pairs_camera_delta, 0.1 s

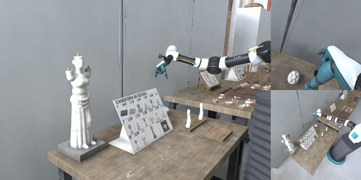R 198 -100 1701, 5 98 20, -60 -13 79, 72, tips 15 -13 123, 15 106 124, 6 43 74, -10 40 66, -21 39 59. Base. Camera 585, 1 -97 -22

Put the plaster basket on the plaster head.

position x=+4 y=+67 z=+15 rotation rx=+0.4 ry=-0.9 rz=+0.5 grip=-1 thumb thumb_x=+0 thumb_y=+1 thumb_z=+0 index index_x=+0 index_y=+0 index_z=+0 middle middle_x=-1 middle_y=+0 middle_z=+0 ring ring_x=+0 ring_y=+0 ring_z=+0 little little_x=+0 little_y=+0 little_z=+0 | base forward=+0 left=+0 turn_left=+0.0
